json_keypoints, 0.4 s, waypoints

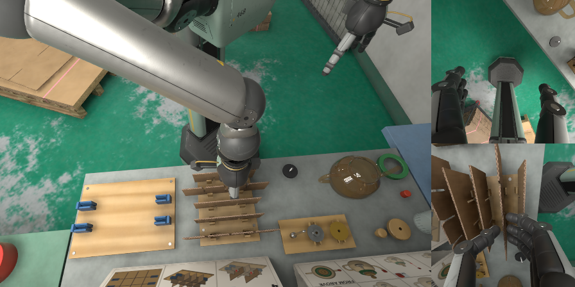R 408 -369 114, -1 0 -100, -77 64 0, 10, tips 0 -14 143, 23 14 146, 0 14 146, -23 14 146. L 405 67 270, 0 0 -100, 0 -100 0, 126, tips 0 76 145, 23 -74 147, 0 -74 147, -23 -74 147. Base. Camera 520 -529 673, -35 34 -87, 70 71 -1
{"right": {"points": [408.6, -368.9, 234.0, 419.5, -378.5, 114.0, 396.4, -359.2, 114.1], "thumb": [0.0, -13.7, 143.3], "index": [23.0, 14.1, 145.9], "middle": [0.0, 14.1, 145.9], "ring": [-23.0, 14.1, 145.9]}, "left": {"points": [405.3, 66.8, 389.8, 405.1, -6.0, 269.7, 405.0, 140.1, 270.0], "thumb": [0.0, 75.7, 144.9], "index": [23.0, -74.1, 146.5], "middle": [0.0, -74.1, 146.5], "ring": [-23.0, -74.1, 146.5]}, "base": [0.0, 0.0, 0.000]}

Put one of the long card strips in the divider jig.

{"right": {"points": [407.7, -369.3, 206.3, 420.5, -380.0, 86.4, 395.2, -359.3, 86.3], "thumb": [0.0, -16.2, 145.2], "index": [23.0, 14.6, 146.8], "middle": [0.0, 14.6, 146.8], "ring": [-23.0, 14.6, 146.8]}, "left": {"points": [405.3, 67.0, 389.8, 405.0, -5.9, 269.8, 405.0, 140.2, 269.9]}, "base": [0.0, 0.1, 0.000]}
